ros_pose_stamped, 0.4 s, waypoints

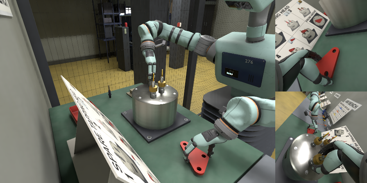R 517 -153 187, 0 -2 -100, 45 89 -2, 35, tips 13 15 104, 18 64 105, 3 63 106. L 526 159 17, -1 -3 -100, -94 34 0, 64, tips 13 -3 105, 18 -79 105, 3 -79 105. Base. Camera 848 386 429, -39 -81 -44, -89 45 -3
right_pose: {position: {x: 0.5166, y: -0.1526, z: 0.1874}, orientation: {x: 0.230, y: 0.973, z: -0.009, w: 0.004}}
right_gripper: {position: 0.0353}
right_thumb: {thumb_x: 0.0126, thumb_y: 0.0154, thumb_z: 0.1042}
right_index: {index_x: 0.0178, index_y: 0.0636, index_z: 0.1053}
right_middle: {middle_x: 0.0030, middle_y: 0.0631, middle_z: 0.1055}
left_pose: {position: {x: 0.5265, y: 0.1595, z: 0.0170}, orientation: {x: 0.573, y: -0.820, z: 0.009, w: 0.011}}
left_gripper: {position: 0.0635}
left_thumb: {thumb_x: 0.0126, thumb_y: -0.0029, thumb_z: 0.1049}
left_index: {index_x: 0.0176, index_y: -0.0789, index_z: 0.1054}
left_middle: {middle_x: 0.0033, middle_y: -0.0793, middle_z: 0.1053}
base: {forward: 0.0000, left: 0.0000, turn_left: 0.000}

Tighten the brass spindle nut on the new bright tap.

right_pose: {position: {x: 0.5175, y: -0.1508, z: 0.1874}, orientation: {x: -0.184, y: 0.983, z: -0.002, w: -0.001}}
right_gripper: {position: 0.0264}
right_thumb: {thumb_x: 0.0126, thumb_y: 0.0204, thumb_z: 0.1042}
right_index: {index_x: 0.0179, index_y: 0.0587, index_z: 0.1053}
right_middle: {middle_x: 0.0030, middle_y: 0.0571, middle_z: 0.1055}
left_pose: {position: {x: 0.5267, y: 0.1596, z: 0.0168}, orientation: {x: 0.573, y: -0.820, z: 0.010, w: 0.012}}
left_gripper: {position: 0.0485}
left_thumb: {thumb_x: 0.0141, thumb_y: -0.0359, thumb_z: 0.0999}
left_index: {index_x: 0.0178, index_y: -0.0576, index_z: 0.1055}
left_middle: {middle_x: 0.0025, middle_y: -0.0683, middle_z: 0.1047}
base: {forward: -0.0001, left: -0.0001, turn_left: -0.001}
